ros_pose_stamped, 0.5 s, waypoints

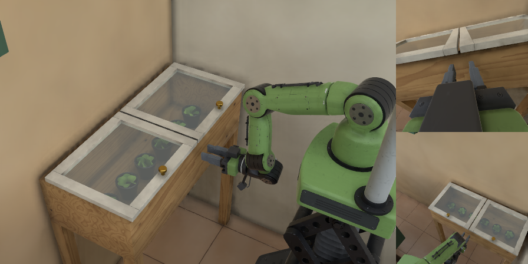R 470 -22 778, 100 1 -9, 1 -100 0, 34. Camera -37 1013 1838, 36 -68 -64, -88 -48 2
pose: {position: {x: 0.4702, y: -0.0220, z: 0.7783}, orientation: {x: -0.739, y: -0.003, z: -0.674, w: 0.000}}
gripper: {position: 0.0340}

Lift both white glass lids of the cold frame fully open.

pose: {position: {x: 0.4816, y: -0.0216, z: 0.7790}, orientation: {x: -0.739, y: -0.004, z: -0.674, w: 0.000}}
